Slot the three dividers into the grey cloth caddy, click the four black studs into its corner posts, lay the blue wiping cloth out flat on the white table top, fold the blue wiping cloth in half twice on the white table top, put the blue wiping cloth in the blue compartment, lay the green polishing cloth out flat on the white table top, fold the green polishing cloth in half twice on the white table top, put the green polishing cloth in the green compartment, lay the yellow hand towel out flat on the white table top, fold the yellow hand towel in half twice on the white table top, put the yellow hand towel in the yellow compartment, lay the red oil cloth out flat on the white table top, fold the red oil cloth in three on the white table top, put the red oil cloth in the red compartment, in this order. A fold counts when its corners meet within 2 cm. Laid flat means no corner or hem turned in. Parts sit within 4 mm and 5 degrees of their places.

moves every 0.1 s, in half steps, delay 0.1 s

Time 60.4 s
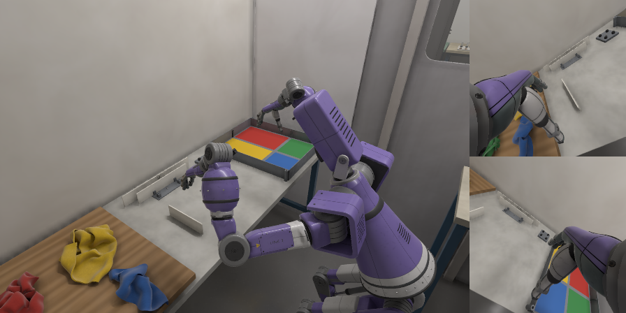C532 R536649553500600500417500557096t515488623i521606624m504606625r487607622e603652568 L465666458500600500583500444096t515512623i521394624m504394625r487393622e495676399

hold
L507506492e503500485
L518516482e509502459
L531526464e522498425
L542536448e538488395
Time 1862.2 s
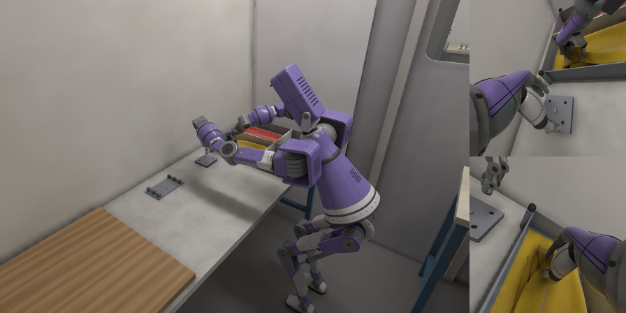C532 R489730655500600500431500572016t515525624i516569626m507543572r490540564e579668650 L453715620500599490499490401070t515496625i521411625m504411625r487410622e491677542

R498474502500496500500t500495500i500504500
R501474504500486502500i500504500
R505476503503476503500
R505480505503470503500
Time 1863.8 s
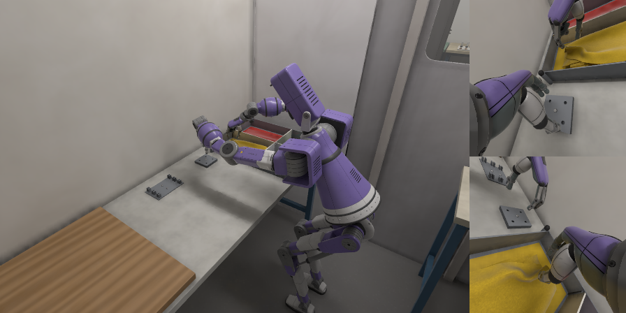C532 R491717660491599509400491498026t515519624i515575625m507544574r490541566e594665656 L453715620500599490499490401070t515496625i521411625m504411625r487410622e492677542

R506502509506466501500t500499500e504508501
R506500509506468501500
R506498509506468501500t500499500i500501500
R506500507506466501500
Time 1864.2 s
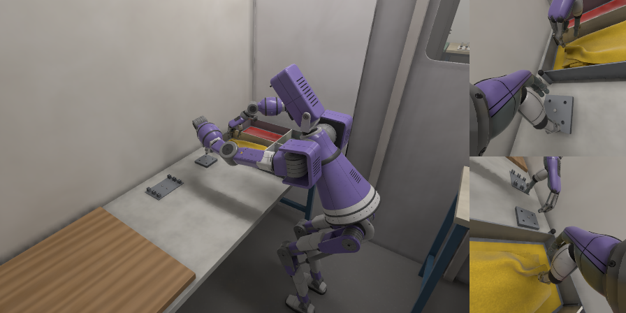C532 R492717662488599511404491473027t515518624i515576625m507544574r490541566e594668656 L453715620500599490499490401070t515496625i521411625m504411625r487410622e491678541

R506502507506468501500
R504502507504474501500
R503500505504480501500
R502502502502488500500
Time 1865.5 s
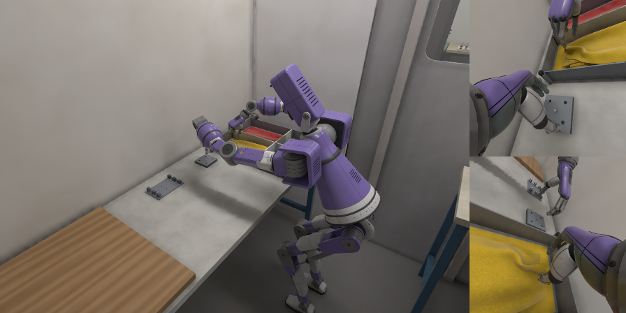C532 R492717663488599512409493460029t515517624i515577625m507544574r490541566e592670655 L453715620500599490499490401070t515496625i521411625m504411625r487410622e491678541

R492500492494530493500t500499500i500501500
R492504493494530493500
R491502496495532495500
R492504493494532493500
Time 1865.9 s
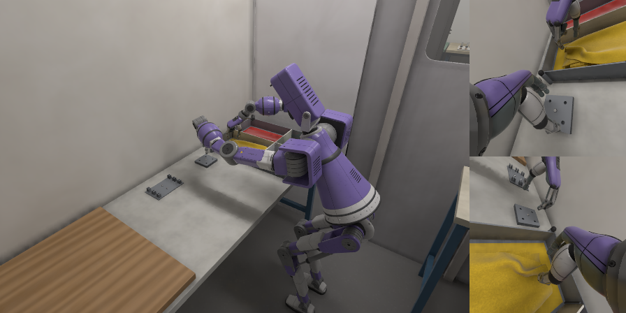C532 R491718662496599509402497483030t515516624i515578625m507544574r490541566e590666655 L453715620500599490499490401070t515496625i521411625m504411625r487410622e492677542

R492502493494532493500t500499500
R492502493494532493500e486480493
R493502495494530493500i500501500
R493500495494530493500
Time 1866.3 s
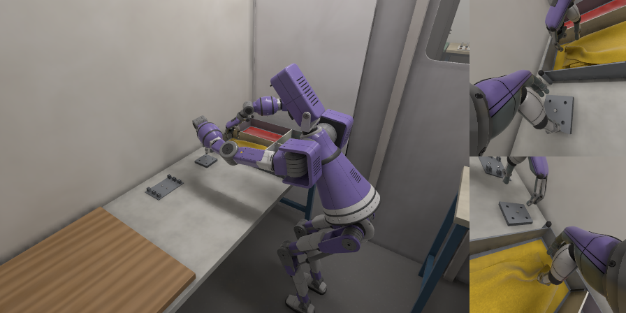C532 R490718660502600505400502507031t515515624i515578625m507544574r490541566e587663654 L453716620500599490499490401070t515496625i521411625m504411625r487410622e492677542

R493502495494530493500t500499500
R493504495494532493500
R493504495496532493500i500501500
R493504497497530495500
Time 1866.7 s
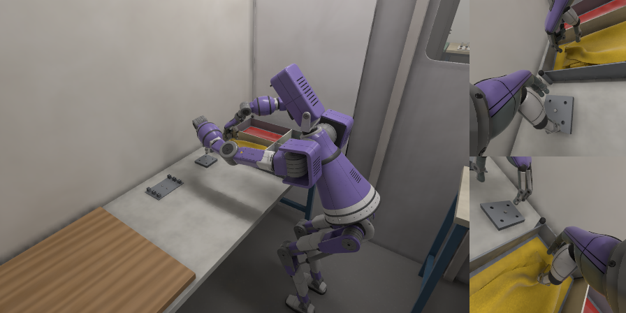C532 R488719659508600499405508530032t515515624i515579625m507544574r490541566e583661651 L453715620500599490499490401070t515496625i521411625m504411625r487410622e491677542

R493504497495530495500
R493506497494528493500
R491508496494526493500t500499500e474492483
R493516495494518493500
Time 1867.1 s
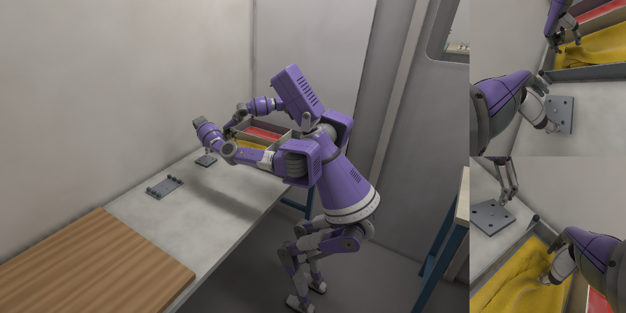C532 R487720658512599493414514549032t515514624i515580625m507544574r490541566e578660649 L453715620500599490499490401070t515496625i521411625m504411625r487410622e491677542

R495522495496510493500i500501500
R497526497496506493500
R497524497497506495500
R497526497497506495500
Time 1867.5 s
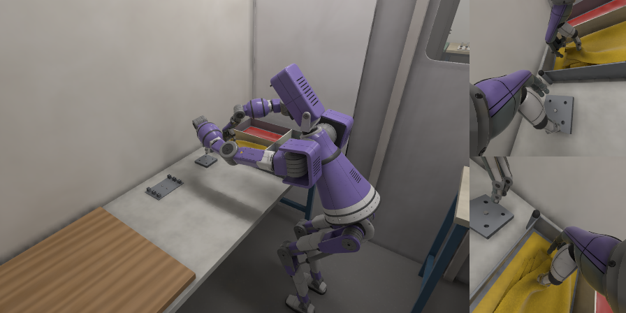C532 R486725657517598488420520556033t514514624i515580625m507544574r490541566e573661646 L453715620500599490499490401070t515496625i521411625m504411625r487410622e491677542

R496526499497506495500
R498522500497504495500
R500518500497500497500
R500514500498498498500
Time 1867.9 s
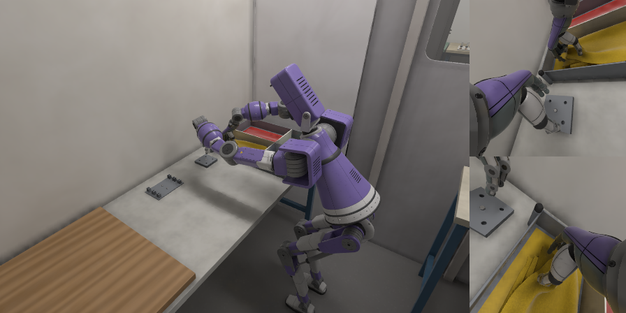C532 R486730657520597485423525558033t514514624i515580625m507544574r490541566e570664644 L453715620500599490499490401070t515496625i521411625m504411625r487410622e491677542

R500512500498498498500
R502510500500496498500
R502508500500496498500
hold
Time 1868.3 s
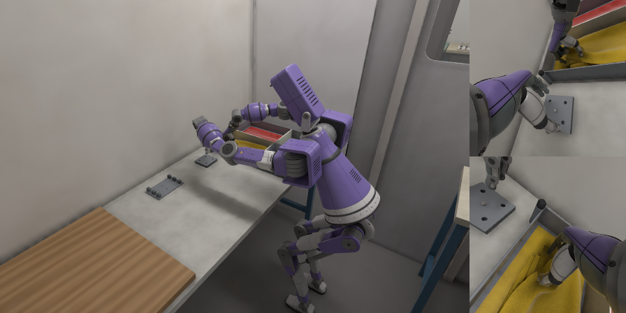C532 R486732657522596485422527556033t514514624i515580625m507544574r490541566e569666643 L453715620500599490499490401070t515496625i521411625m504411625r487410622e491677542

hold
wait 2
R500500502500504500500
R500500502500510500500
R503500503500516500500
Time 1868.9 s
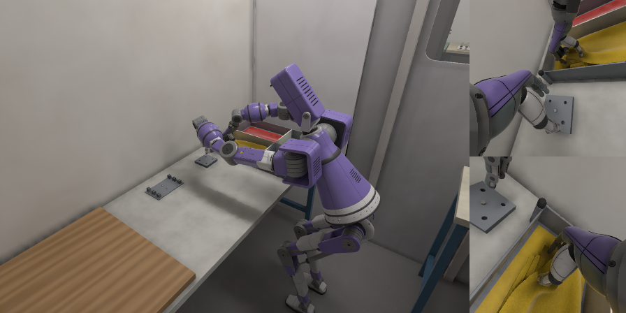C532 R486733657522596484422527557033t514514624i515580625m507544574r490541566e569667643 L453715620500599490499490401070t515496625i521411625m504411625r487410622e491677542

R503500503500518500500
R505498505502520502500
R505498503502520502500t500501500i500499500
R505500503503520503500e507486503
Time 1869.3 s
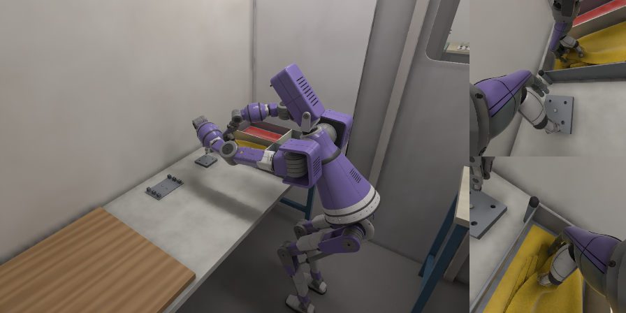C532 R487733657519596482430526567033t514514624i515580625m507544574r490541566e569666643 L453715620500599490499490401070t515496625i521411625m504411625r487410622e491677542

R506500501505518505500t500502500i500498500
R506496501510514506500t501507500i501494500r500500499
R508494498512512508500t501514498i501487498m500500497r500500497
R505494497512508510500t502521496i502479496
